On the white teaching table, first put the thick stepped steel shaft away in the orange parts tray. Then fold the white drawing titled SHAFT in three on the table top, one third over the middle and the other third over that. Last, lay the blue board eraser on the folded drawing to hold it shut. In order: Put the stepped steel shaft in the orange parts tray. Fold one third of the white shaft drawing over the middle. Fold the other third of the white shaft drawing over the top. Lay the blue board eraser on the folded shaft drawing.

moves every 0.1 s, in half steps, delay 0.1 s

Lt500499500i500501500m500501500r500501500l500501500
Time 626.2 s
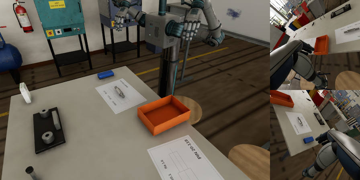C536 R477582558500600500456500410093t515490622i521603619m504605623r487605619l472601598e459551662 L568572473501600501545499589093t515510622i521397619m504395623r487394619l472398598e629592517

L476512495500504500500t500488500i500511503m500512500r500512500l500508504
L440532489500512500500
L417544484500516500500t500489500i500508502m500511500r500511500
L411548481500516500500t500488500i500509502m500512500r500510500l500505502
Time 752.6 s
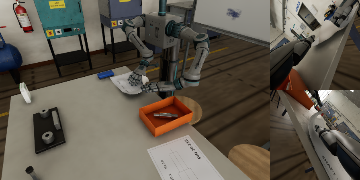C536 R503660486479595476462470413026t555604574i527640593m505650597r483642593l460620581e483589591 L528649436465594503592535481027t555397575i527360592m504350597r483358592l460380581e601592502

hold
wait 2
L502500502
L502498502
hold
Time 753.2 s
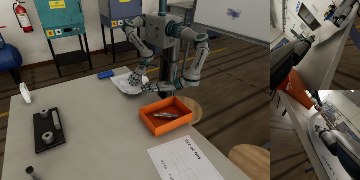C536 R503660486479595476462470412027t555604574i527641592m505650597r483642593l460620581e482589591 L528649437465594503592535481027t555397575i527360592m504350597r483358592l460380581e601592502

hold
hold
R500504500
R500508500
R502510500
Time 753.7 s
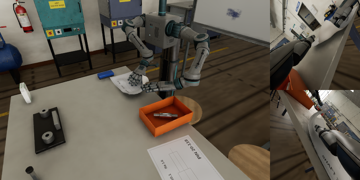C536 R503660486479595476462470412027t555604574i527641592m505650597r483642593l460620581e483589591 L528648437465594503592535481027t555397575i527360592m504350597r483358592l460380581e602592502

R502512500e498516500
R500512500e498516500
R498512500e500510500
R500512500e502504500
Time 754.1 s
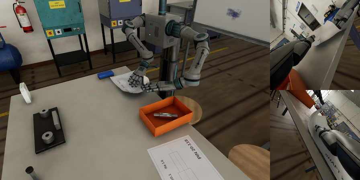C536 R503662486479595477462470412027t555604574i527641592m505650597r483642593l460620581e482592591 L528648437465594503592535481027t555397575i527360592m504350597r483358592l460380581e601592502

R500508500
R500508500
R500510500
R500510500
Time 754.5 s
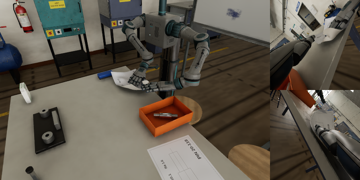C536 R503664486479595476462470413026t555604574i527641592m505650597r483642593l460620581e483593591 L528648437465594503592535481027t555397575i527360592m504350597r483358592l460380581e601592502

R500512500
R500514500i500499500
R500514500m499499501
R500516500t500499503
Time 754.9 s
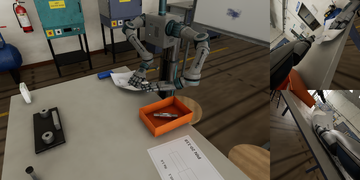C536 R503665486479595475462469413027t555605573i526641591m505651596r482642592l460620581e483594591 L528648437465594503592535481027t555397575i527360592m504350597r483358592l460380581e601592502

R500518502i501499502r500499501
R498500500502500500500i501498503m500498503
R498498500t499498503m500497504r500499500
Rt500499503i501498503r500499500
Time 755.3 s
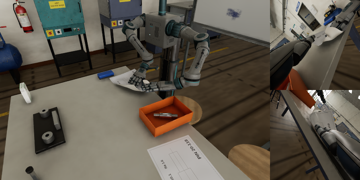C536 R503665486479594474462468413027t556604575i527641592m504650596r482642593l460620581e483594591 L528648437465594503592535481027t555397575i527360592m504350597r483358592l460380581e601592502

hold
Rm500498502r500500501
hold
Ri501500500
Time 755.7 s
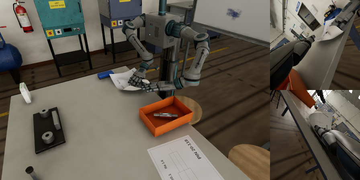C536 R503665486479594475462468413027t555603576i527640592m504650597r482642592l460620581e483593591 L528648437465594503592535481027t555397575i527360592m504350597r483358592l460380581e601592502

Rt499500500
Rt501500500r500500499
hold
Rt501500500i500499500r500499500
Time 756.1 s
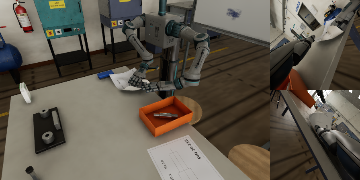C536 R503665486479594475462468413027t556603575i527641592m504650597r482642592l460620581e483593591 L528648437465594503592535481027t555397575i527360592m504350597r483358592l460380581e601592502

hold
Rt501500499i500498501r500500501
Rt500500499r500499502
Ri500498502r500500501
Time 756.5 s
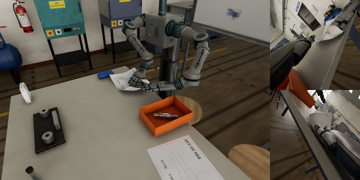C536 R503665486479594475462468413026t556604575i527640591m504650597r482642592l460620581e483593591 L528648437465594503592535481027t555397575i527360592m504350597r483358592l460380581e601592502

hold
Ri499498503
hold
Rr500500499
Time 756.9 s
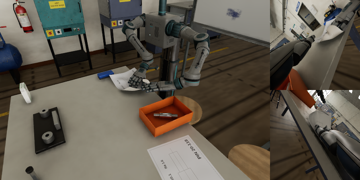C536 R503665486479594475462468413026t555604574i527640591m504650597r482642592l460620581e483593591 L528648437465594503592535481027t555397575i527360592m504350597r483358592l460380581e601592502

Ri499498503
hold
hold
Rm501499502
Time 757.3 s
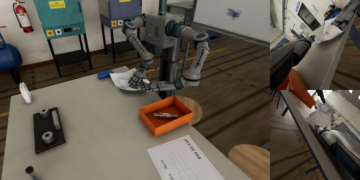C536 R503665486479594475462468413026t555604574i527640592m504649597r482642592l460620581e483593591 L528648437465594503592535481027t555397575i527360592m504350597r483358592l460380581e601592502

hold
hold
Ri500497503
Rt500500501m501500500
Rt499500501
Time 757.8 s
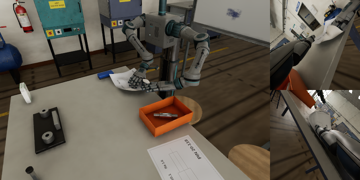C536 R503665486479594475462468413026t555604574i527640592m504650597r482642592l460620581e483593591 L528648437465594503592535481027t555397575i527360592m504350597r483358592l460380581e601592502

hold
Rt498500500
Ri500497504
Rt499500500m500500499
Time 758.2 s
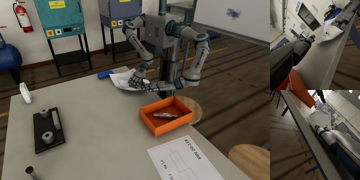C536 R503665486479594475462468413026t554604575i527640592m505650597r482642592l460620581e483593591 L528648437465594503592535481027t555397575i527360592m504350597r483358592l460380581e601592502

Rt499501500
Rt497501500m500499500
hold
Rm500500501
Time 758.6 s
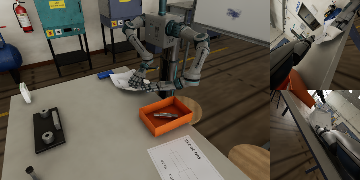C536 R503665486479594475462468413026t553605574i527640592m505650596r482642592l460620581e483593591 L528648437465594503592535481027t555397575i527360592m504350597r483358592l460380581e601592502

hold
Rt499500500
hold
Rm500500499
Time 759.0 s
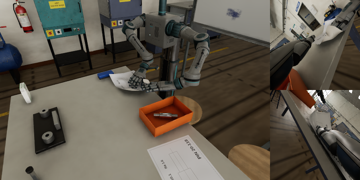C536 R503665486479594475462468413025t550605574i527640592m505650597r482642592l460620581e483593591 L528648437465594503592535481027t555397575i527360592m504350597r483358592l460380581e601592502

Rt499500500m499500500
L500494504500502496500
R500506502504500500500i501497505 L499472522497506482500
R500508502 L496450536494508470500
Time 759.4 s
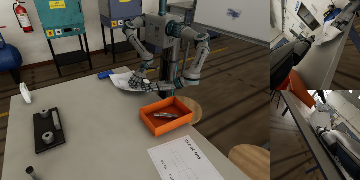C536 R503665486479594475462468413025t549605574i526641592m504650597r482642592l460620581e483593591 L528647438468595503593532480027t555397575i527360592m504350597r483358592l460380581e602591502

R500508502m501500500 L498440542492510466500
R500510500 L498444542494510464500
L496448540494510464500
Ri501495506 L494450542494510464500
